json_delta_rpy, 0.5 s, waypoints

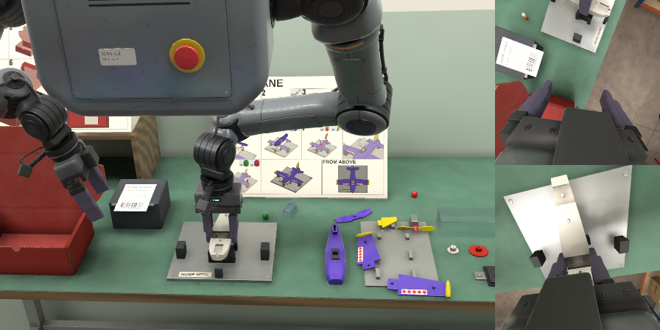R 257 -18 861, 0 0 -100, -1 -100 0, 43. L 207 224 983, 6 -34 -94, -99 -17 0, 94. Base. Camera -936 -234 1737, 86 11 -50, 9 -99 -5

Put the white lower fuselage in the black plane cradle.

{"right": {"position": {"x": -2.7, "y": -0.5, "z": -3.4}, "rotation": {"roll": 0.0, "pitch": 0.0, "yaw": 0.5}, "grip": 0.29}, "left": {"position": {"x": 0.1, "y": 0.0, "z": 0.0}}}
